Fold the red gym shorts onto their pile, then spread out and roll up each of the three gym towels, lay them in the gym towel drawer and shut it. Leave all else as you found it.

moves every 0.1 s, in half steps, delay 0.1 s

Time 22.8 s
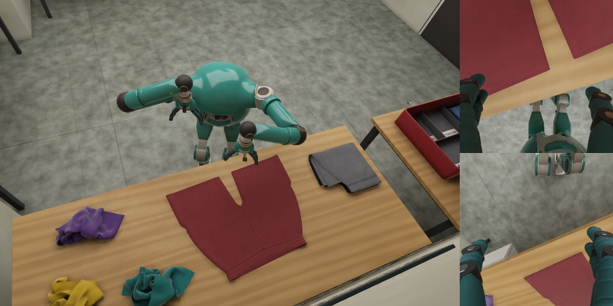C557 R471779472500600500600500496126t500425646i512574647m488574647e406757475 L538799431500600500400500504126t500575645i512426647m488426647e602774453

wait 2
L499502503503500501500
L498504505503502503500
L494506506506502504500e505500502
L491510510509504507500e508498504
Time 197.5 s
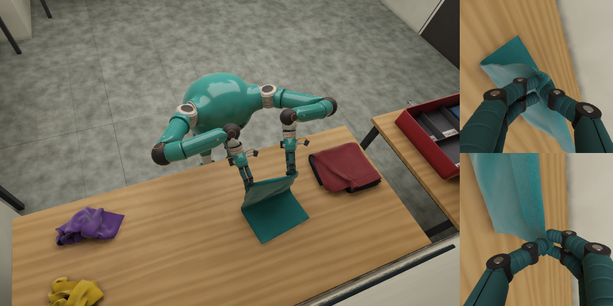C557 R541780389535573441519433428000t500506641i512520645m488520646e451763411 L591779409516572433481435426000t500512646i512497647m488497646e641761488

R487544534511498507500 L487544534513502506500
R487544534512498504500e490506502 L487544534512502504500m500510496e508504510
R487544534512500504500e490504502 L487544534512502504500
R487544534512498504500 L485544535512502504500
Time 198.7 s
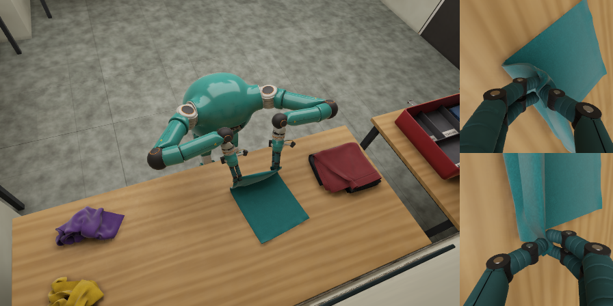C557 R531810413526589463529456415000t500506641i512519645m488520646e447771410 L582809433507589455483456412000t500512646i512497647m488497646e645768491

R488542536510498509500 L488542536515502501500
R488542536510498509500 L487542534515502501500t500486494e497508492
R485540535512498510500e508508497 L485542535515500501500e497504491
R486536531512498509500 L486536531515502501500
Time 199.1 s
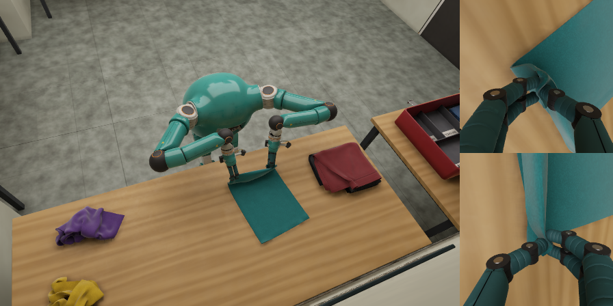C557 R528819421520593470532465412000t500506641i512519645m488520646e449773409 L579818441506593465482466408000t500512645i512497647m488497647e645770489

R488532526511500507500 L489532527513502502500
R488530526511500507500 L490530525511500502500
R490526525511500507500 L491526522511500502500
R495516515 L495516515
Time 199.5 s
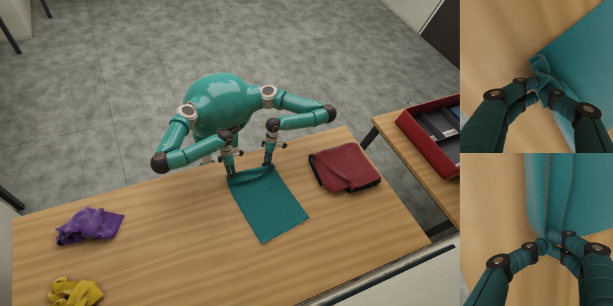C557 R525826427514597478535475410000t500506642i512519645m488520646e450776408 L576826447504596474482475405000t500512645i512497647m488497647e644772487

Lm500510495
hold
hold
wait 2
B492500500
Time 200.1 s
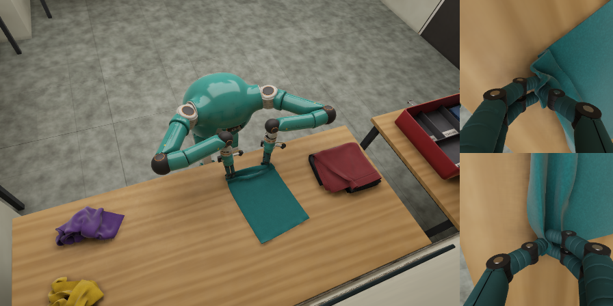C557 R524828429513597481535478409000t500506642i512519645m488520646e450777408 L575828449504597477482478404000t500512645i512497647m488497647e644773486

B478500500
L498498505500500500500 B466500500
B463500500
B473500500
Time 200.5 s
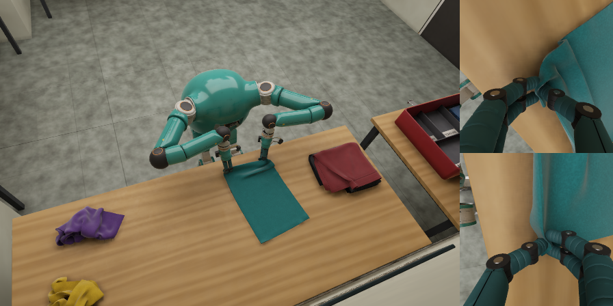C557 R521828439513597481535478409000t500506642i512519645m488520646e447777415 L572828459504597477482478404000t500512645i512497647m488497647e641773494

hold
L504504492
hold
hold
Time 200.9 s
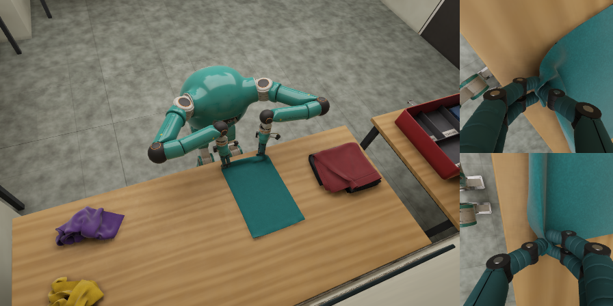C557 R519829443513597481535478409000t500506642i512519645m488520646e445777422 L570828462504597477482478404000t500512645i512497647m488497647e638773500

hold
hold
hold
hold
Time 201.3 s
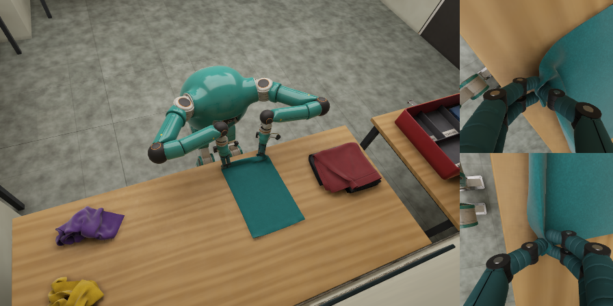C557 R519828443513597481535478409000t500506642i512519645m488520646e445777421 L570828463504597477482478404000t500512645i512497647m488497647e638773500

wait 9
R499496503t500518487 L499494504501496502500i500512494
R498490505t500506494i500489496m500487495 L501488508501492502500t500494497i500503497m500501498
R496482506t500482502i500501500m500500499 L501480508501490502500t500509499i500485499m500485500
R494476506t500467504i500510502m500510501 L503474508501490504500t500519500i500477499m500479500
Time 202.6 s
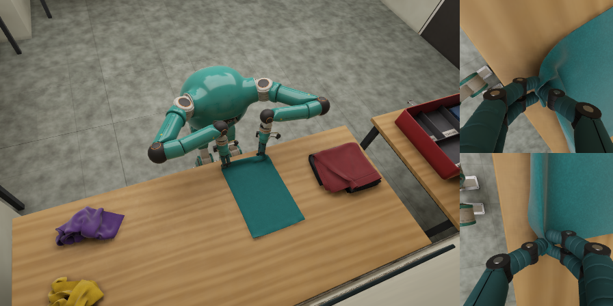C557 R519827443513597481535478409000t500506642i512519645m488520646e445776421 L570827464503597477485478404000t500512645i512497647m488496647e639772501

R493472505503500501500t500468504i500513502m500513501 L503472508501488504500t500521501i500476500m500475500
R495472504503496501500t500474502 L504472505501488504500i500481500
R493474498502486499500t500488500i500505500m500505500 L505474502503490508500t500506500i500490500m500490500
R492476495500474500500t500495500 L510476503503490509500t500501500
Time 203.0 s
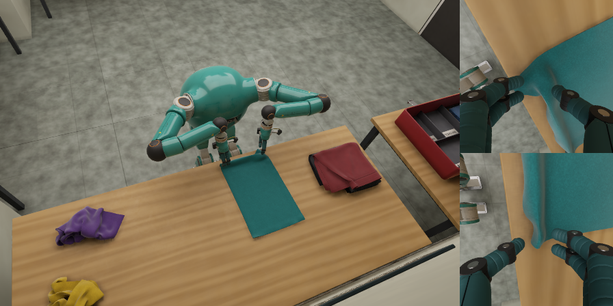C557 R517822445513598482536479409039t500473645i512529647m488529647e444773422 L571821465503598478493478403040t500531646i512474647m488473647e639770503

R493478492500466500500 L511476502503488509500
R493478492500464500500 L511476500503488509500
R493478492502466499500 L511478500502490510500
R493478492501466497500 L510478503502490510500
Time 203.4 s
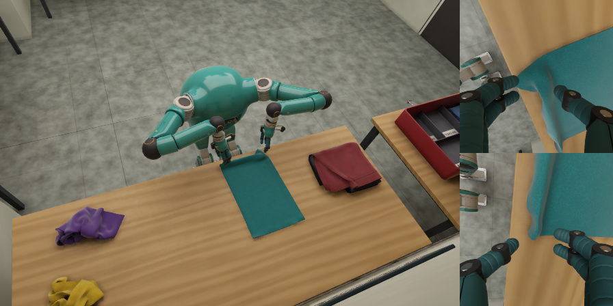C557 R516817443517598486556479420045t500468645i512531646m488530646e438773424 L573815466497598481503481402045t500532646i512469646m488470647e641768508

R494478494499466498500 L510478503504490511500
R492478495500466500500 L511478500504490511500
R493478492500466500500 L511478500502490510500
R493478492500466500500 L511478502502488510500
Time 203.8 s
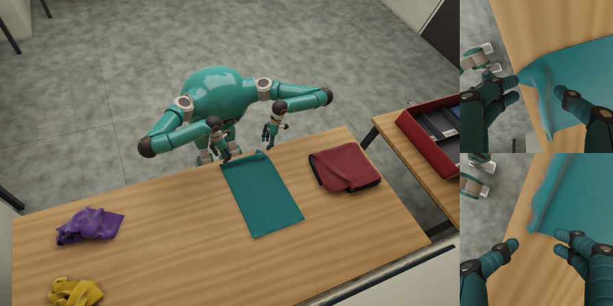C557 R515812442521597491574478437045t500468645i512531646m488530646e433773426 L575811466491598482512483402045t500532646i512469646m488470647e643768513

R494478494500466500500 L511478502503488509500
R494478494499466498500e486496507 L511478500503490509500
R495482493497468497500e486496507 L508482499502492510500
R498486494495468498500e491500503 L508488499501494508500
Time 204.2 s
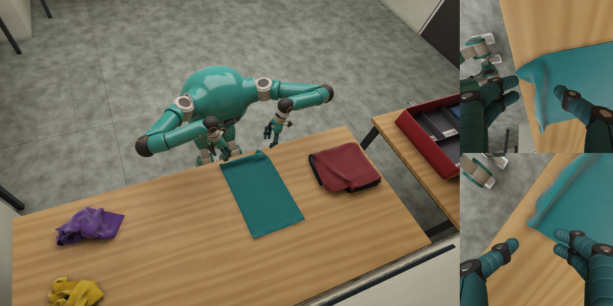C557 R513807441523597497588478458045t500468645i512531646m488530646e430773427 L577806466485597483521486403045t500532646i512469646m488470647e645767518

R499488496493468498500 L508488499503496508500
R498486494492468496500 L506486498503498508500
R498488494492468496500 L506488498501498508500
R498488494492468496500 L506488498501496508500
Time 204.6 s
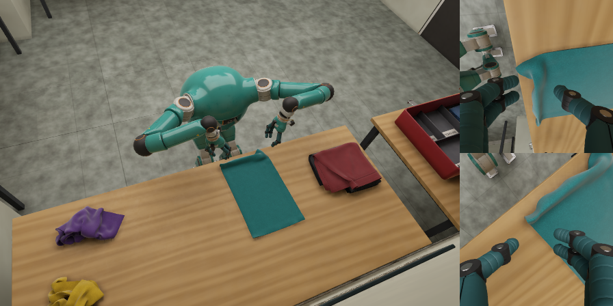C557 R513804439526597498595474482045t500468645i512531646m488530646e429773428 L578803466479597484525489404045t500532646i512469646m488470647e646767521

R496488495492468496500 L508488499501496508500e502494516
R496488495492470496500 L508488497501496508500
R498488494492470496500 L506488498503496508500
R498488494492468496500 L508488497503496508500
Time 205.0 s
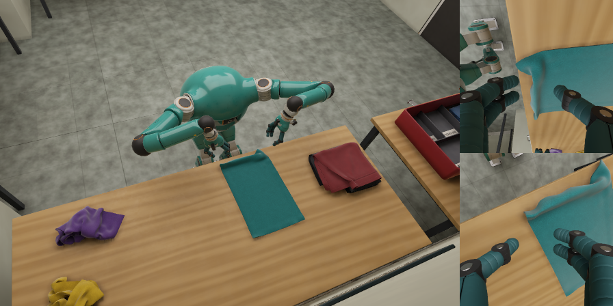C557 R512801438529596499596471506045t500468645i512531646m488530646e427774428 L580800466474595484529492405045t500532646i512469646m488470647e647767524

R498488494492468496500 L508488497501496508500
R498488494492468496500 L508488499501496508500
R498486494492468496500 L508486499501496508500
R496486495492468496500 L506486498503496508500
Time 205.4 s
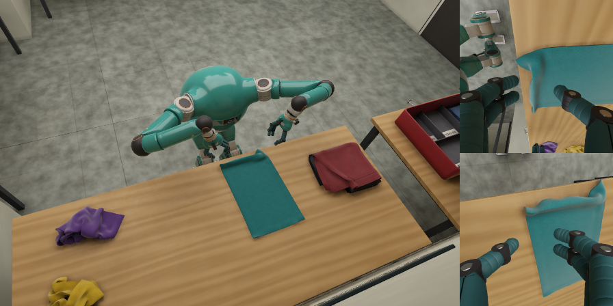C557 R512798437532595501590469531045t500468645i512531646m488530646e426775429 L581797465469594484532495405045t500532646i512469646m488470647e647767526

R496488495492468496500 L506488498503496508500
R498488494492470496500 L506488500501496508500
R501488496492470496500e500500500 L508488499501496508500
R499488496492470496500e496500501 L506488500503496508500
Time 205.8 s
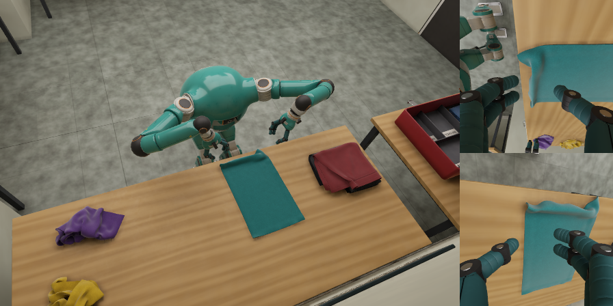C557 R512795436534594503579469553045t500468645i512531646m488530646e426776429 L583794465464592484535498406045t500532646i512469646m488470647e648767528

R499494496495482498500e500502500 L504494499
R499498498
hold
R500500500500500500500
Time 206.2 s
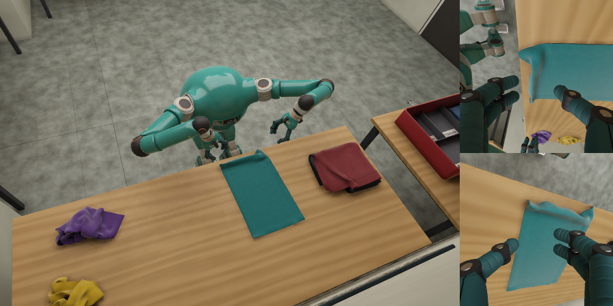C557 R511794436535593504570470565045t500468645i512531646m488530646e426776429 L584793465461591485537500407045t500532646i512469646m488470647e648768529

hold
Rt500496500i500505500m500505500 L497500499500498500500t500504500i500496500m500496500
R505506502501502504500t500493500i500507500m500508500 L492506496506488498500t500507500i500493500m500492500
R510514505503504508500i500507500m500507500 L487514494511476496500i500493500
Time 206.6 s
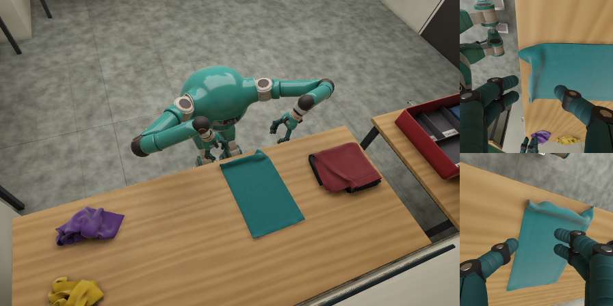C557 R512794436535594505570471565048t500467645i512532646m488532646e426776429 L583793465461591485538501408048t500533646i512468646m488468647e648768529

R513516506501506508500 L487518492515470495500
R513516506501506508500 L487516492514470493500
R513516506503506508500 L485514493512470493500
R515516505503506508500 L484516491515470495500e487486471
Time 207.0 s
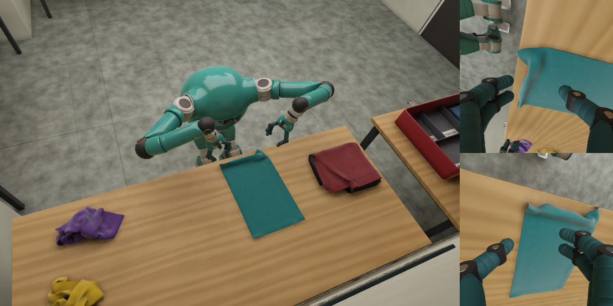C557 R514797437529596505575474561059t500461645i512538646m488537646e430776426 L580797463469594487557507418059t500538646i512462646m488462646e647767523

R515516505501506508500 L484518491515470495500e487488469
R513516506501506508500 L484516491512470493500e486492467
R513516506503506508500 L485518493512470493500e487494469
R513516506503506508500 L484516491515470495500
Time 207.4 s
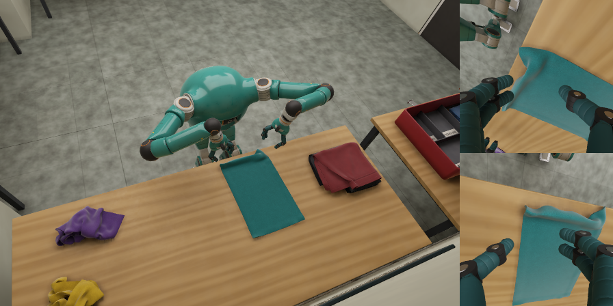C557 R517801438524597505579478557059t500461645i512538646m488538646e436776424 L577800461476597490575512435059t500539646i512462646m488462646e644765517

R513516506503506508500 L486516490515470495500
R515518505503506508500 L487516492515470495500
R515518505503506508500 L485516493512470493500
R515518505501506508500 L484516491512470493500
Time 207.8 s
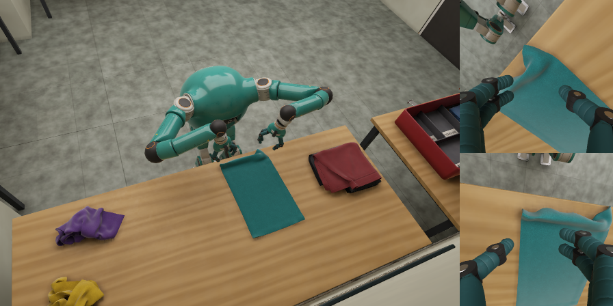C557 R520805439518598506583482553059t500461645i512538646m488538646e441777422 L574804460481598496588515455059t500539646i512462646m488462646e641764509

R515516505501504508500 L486516490515470495500
R515516505503506508500 L487518492515470495500
R513520506500506506500 L485520493508472493500
R511522507498506507500 L485522495502474493500e489492487
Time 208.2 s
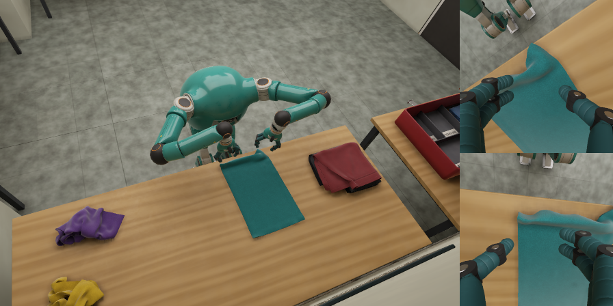C557 R523809441512599507586486549059t500461645i512538646m488538646e447778421 L571808458486599503597514478059t500539646i512462646m488462646e637763503

R512524509496508508500 L487524498500474494500e490492491
R512524510496508506500 L489524498500472494500e490494489
R512524510496508506500 L487524498500472494500
R512522509498508505500 L487522498499472492500
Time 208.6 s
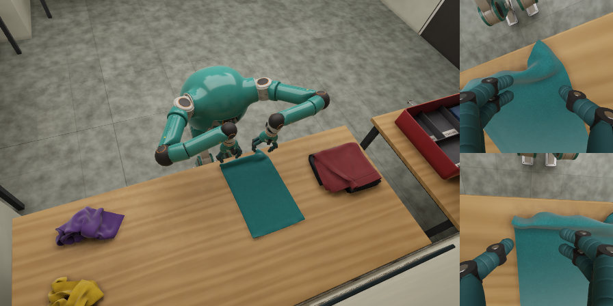C557 R525814442508600503589492545059t500461645i512538646m488538646e452779420 L568813457491600501600509498059t500539646i512462646m488462646e634762500

R512524509498506507500 L489522498499472492500
R512524509496506508500 L488524496500474494500
R513524508496508506500 L486524497500474494500
R512524509498508505500 L487524498502474493500
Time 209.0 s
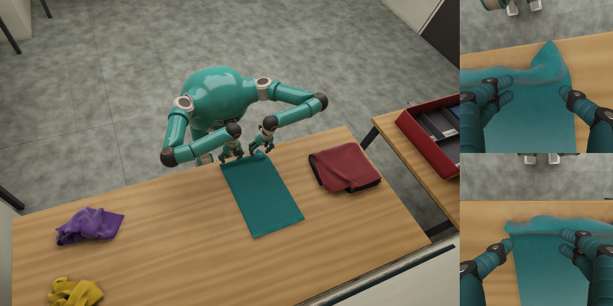C557 R528819444502600501592498540059t500461645i512538646m488538646e458780419 L565818457497600500598503519059t500539646i512462646m488462646e631762496

R505524509e513504500 L492522503501484496500
R500522506e500502500 L498522505
R498522505 L500524506
R498522505500500500500 L499526509500500500500
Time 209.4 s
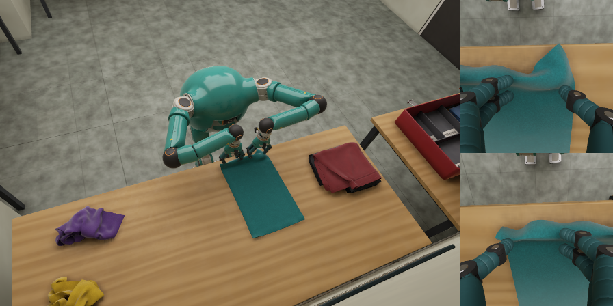C557 R529824446500600500593500538059t500461645i512538646m488538646e460781419 L564823458500600500596500528059t500539646i512462646m488462646e629762493

R495528510 L498530513
R493532515 L498532518
R496520512 L498520513e503504501
R499506504 Le501496502
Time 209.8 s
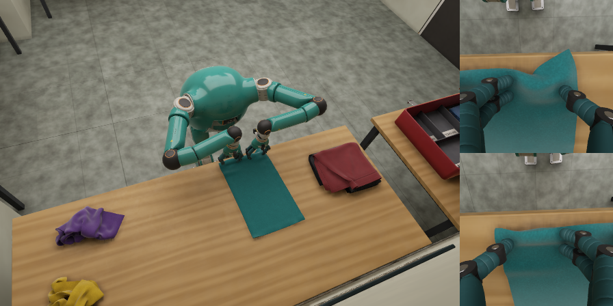C557 R527830448500600500593500538059t500461645i512538646m488538646e460784418 L563829461500600500596500528059t500539646i512462646m488462646e630765493

L500500500
L500502500
hold
hold
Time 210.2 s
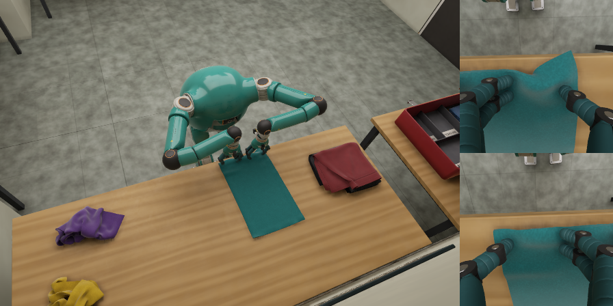C557 R528830448500600500593500538059t500461645i512538646m488538646e460784418 L563830461500600500596500528059t500539646i512462646m488462646e630765493

R500500500
R500502500 L500502500
R500504500 L500504500
R500506500 L500504500
L500504500
R500504500 L500504500
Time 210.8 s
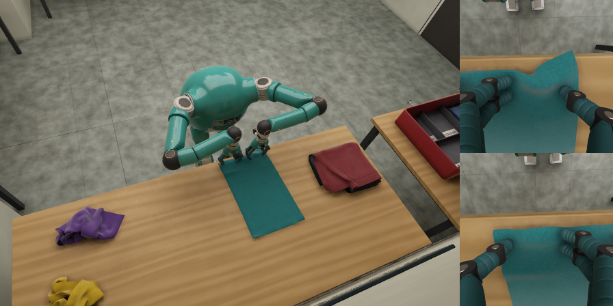C557 R528831448500600500593500537059t500461645i512538646m488538646e460784418 L563830461500600500596501528059t500539646i512462646m488462646e631765493

R500504500t500499500 L500504500i500500501
hold
hold
R498484501t500505500i500495500m500495500 L499484503t500495500i500505500m500505500
R499464503 L499464504
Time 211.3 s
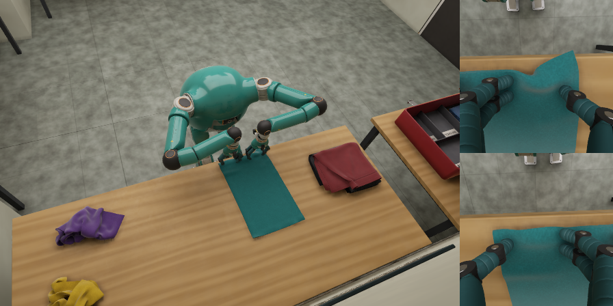C557 R528831448500600500593500538059t500461645i512538646m488538646e460785418 L563830461499600499596501528059t500539646i512462647m488462646e631765493

R501452504 L499454503t500495500i500505500m500505500
R503452501500502500500t500505500i500495500m500495500 L502452499501498497500t500495500i500505500m500505500
R506456481499510498500t500506499m500495499e495468504 L510458486500488500500t500493498i500505499m500505499
R510460462501518497500t500518496i500487498m500487498e484458508 L519462470499478503500t500482495i500514497m500514497
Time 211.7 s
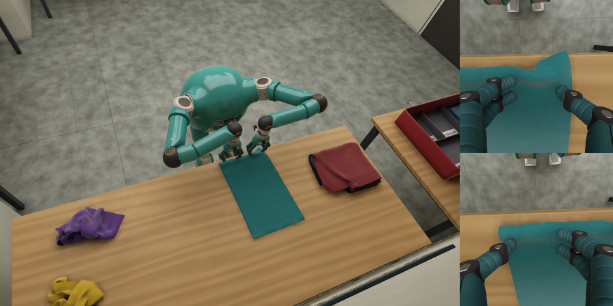C557 R528822449500600500593500537050t500466645i512533646m488533646e461780419 L564822461500600500596500529049t500533646i512468647m488467647e630761494

R513462453502524495500t500504500i500497500m500497500e484464508 L525464463498474505500t500495499i500504499m500504499
R513464453501524496500t500497501i500501500m500502501e491478505 L525464463497472503500t500504502i500498501m500498501
R513464453501524496500e495484504 L524462461497472503500m500494502
R513464453501524496500 L522462462497472503500
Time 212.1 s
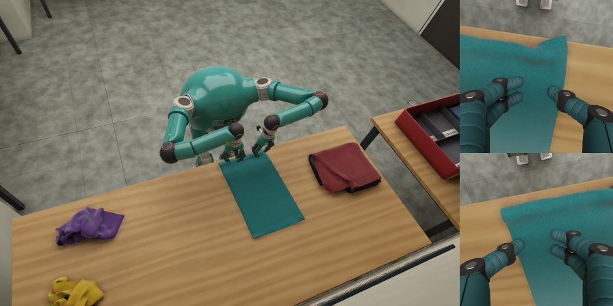C557 R530814440503600501597497522035t500474644i512527646m488527646e458773420 L568814454498600498589503546033t500525644i512475646m488474645e631759497

R513466455501522496500 L524464461497472503500
R513464455500522494500 L524464461497472503500t500501500
R513464455499522496500 L525464463497474503500e495484504
R513466455501524496500 L523466464498474505500
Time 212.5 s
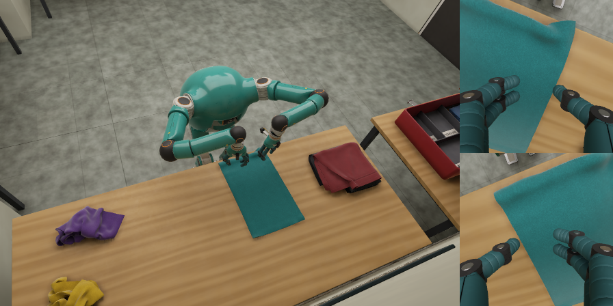C557 R533806430507600501600493505043t500469645i512530646m488530647e458770421 L573805446495600496577506564043t500531646i512470647m488470647e631757498

R513480455503526497500 L524478461500470506500
R512494455505530496500 L524494461502470506500
R512500455507532495500 L526502461505468507500
R512502455508530497500 L526502461503468508500
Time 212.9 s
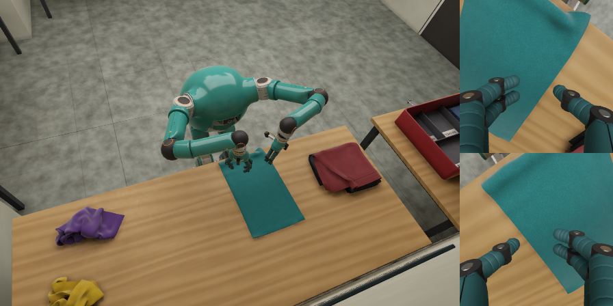C557 R536801420510600501598491484043t500469645i512530646m488530647e460768421 L578801437492600494561509579044t500531646i512470647m488470647e629756497

R513502455508530497500 L526502461503470508500
R513500455508532497500 L526502461503470508500
R513500455507532495500 L524500461503468508500e489498487
R514500457507530495500 L524498461503468508500
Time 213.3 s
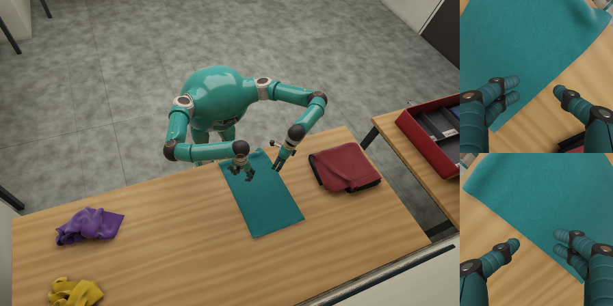C557 R538801410513599505592490461043t500469645i512530646m488530647e462770421 L584801429487599495540510591044t500531646i512470647m488470647e628758494

R512500457508530497500 L524498461503470508500
R512500455508530497500e516492503 L526502459503470508500
R512500455507532495500e513494502 L526502459503468508500
R512500457507532495500 L526500461503468508500
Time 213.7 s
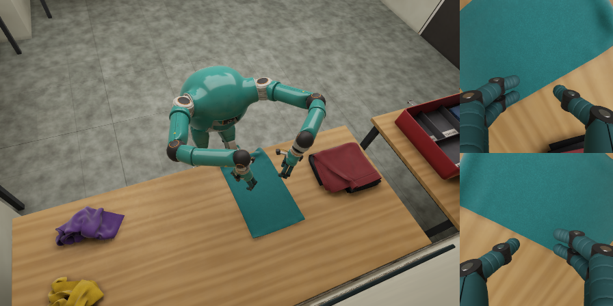C557 R541802400516598508580491441043t500469645i512530646m488530647e466769421 L589801420483598494517509598044t500531646i512470647m488470647e626759491

R514500457508530497500 L526498461503470508500
R512504455508530497500 L526504461505470507500
R512500455507532495500 L526502461503470508500
R510500458507530495500 L523500464502470506500
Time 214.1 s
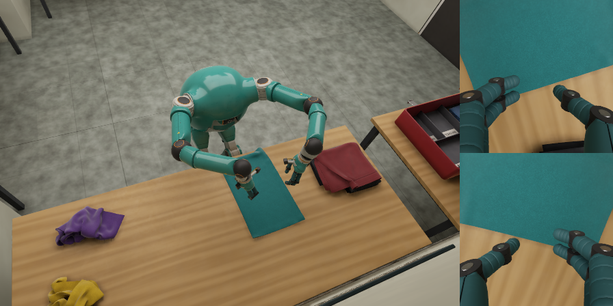C557 R544802391521597509564494423043t500469645i512530646m488530647e471770421 L595801411478597493493506600044t500531646i512470647m488470647e622761487

R508500474504518499500 L513498478501482504500
hold
L500500500
hold
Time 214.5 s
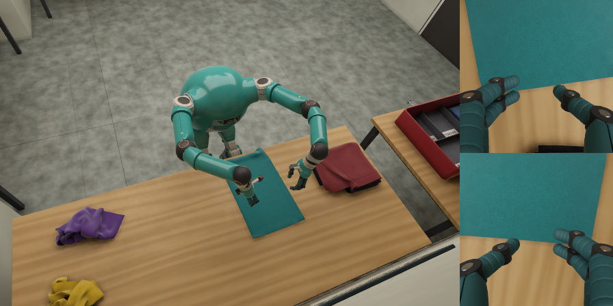C557 R546802385524597510552496415043t500469645i512530646m488530647e475770421 L598801406476597491480504598044t500531646i512470647m488470647e619762483

R499500503500498500500t500499500i500501500m500501500 L499500503t500501500i500499500m500499500
R494500513497484499500 L496500512495514498500
R487498524492472496500 L489498523492528496500
R485498529490466497500t500499500 L487498530492534496500i500499500e521492524
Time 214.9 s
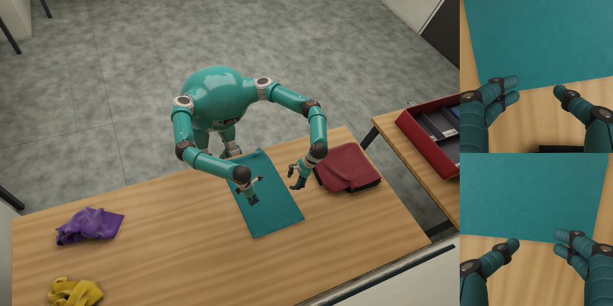C557 R545802386524597510556495417044t500469645i512530646m488530647e474770421 L597801407476597491484506599045t500531646i512470647m488470647e621762485

R485500529490464497500 L486498531492536496500
R487500530492464496500e470500498 L487498530492536496500
R485500529492464496500 L487500530492536496500
R485500529493466498500 L487500530492534496500
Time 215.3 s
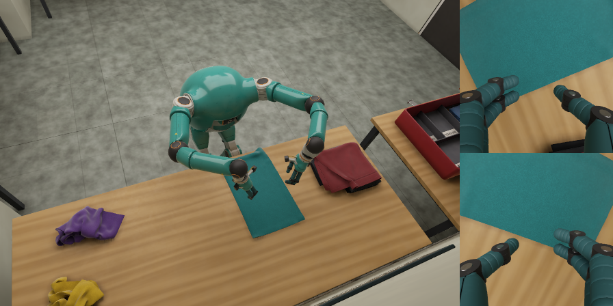C557 R542801392524597509575487436045t500468645i512531646m488531647e466771420 L594800414477597491510512599045t500532646i512469647m488469647e625761490

R485500529493466498500 L487500530492534496500
R485498529492464496500 L487498530492534496500
R486498531490464497500 L486500531492534496500
R485498529491466499500 L487500530492534496500
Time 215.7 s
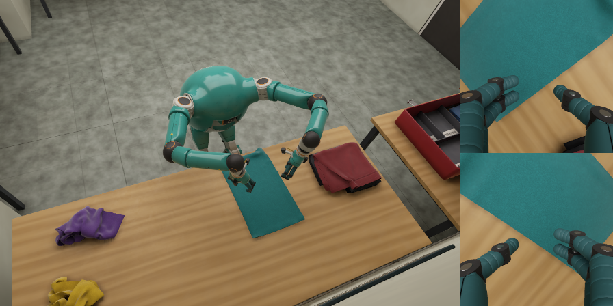C557 R539801399524597509589482459045t500468645i512531646m488531647e461772420 L592800421478597490536517592045t500532646i512469647m488469647e630761494

R485500529493466498500 L487500530492536496500
R485500529492464496500 L487500528492536496500e511496519
R485500529492464496500e477500502 L486500531492536496500
R487502528493464498500e480498503 L487500530492536496500
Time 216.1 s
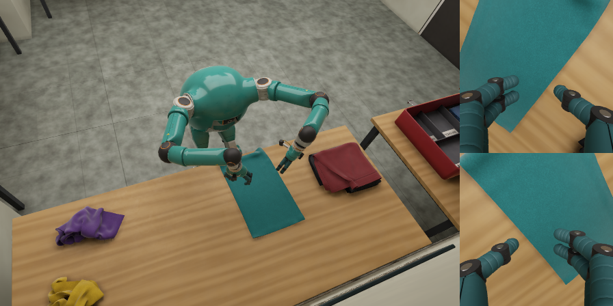C557 R536801405523597508596478485045t500468645i512531646m488531647e456773420 L589801427478597490559521578045t500532646i512469647m488469647e633761498

R489504529493464498500 L489504527492536496500
R487506530493464498500 L489508527494536496500
R487504528491464499500 L485504529494536496500
R486506526491464499500 L486506531494536496500
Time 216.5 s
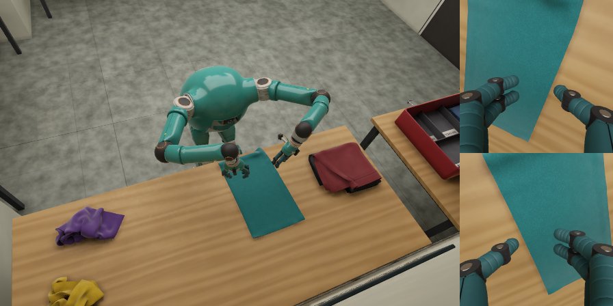C557 R533802412522597509596477513045t500468645i512531646m488531647e452773421 L586801433478597490579523557045t500532646i512469647m488469647e635762502

R486506526493464498500 L487506528494536496500
R486506526493464498500 L486506526492536496500
R486506526493464498500 L487506528492536496500
R487506528493464498500 L487506528494536496500
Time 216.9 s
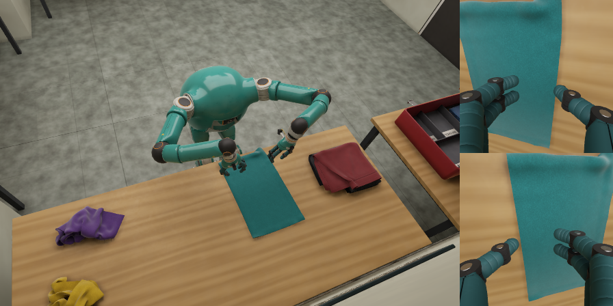C557 R530803418521597508589477540045t500468645i512531646m488531647e449775421 L583803440479597491592523532045t500532646i512469647m488469647e637763504

R487506530493464498500 L487506528494536496500e507498512
R487506528492464496500 L487506528492536496500
R487506528492464496500 L489506527492536496500
R487506530491464499500e488502502 L489506527494536496500
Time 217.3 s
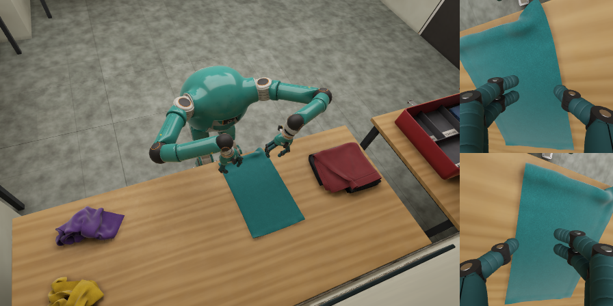C557 R527804424521597508574479564045t500468645i512531646m488531647e446776421 L581804446480598491598521505045t500532646i512469647m488469647e639763507

R487506528491464499500e491496503 L487506528494536496500
R487506528493464498500 L485506529494536496500
R487506528493464498500 L487506528492536496500
R489510523493464498500 L490510525494534496500
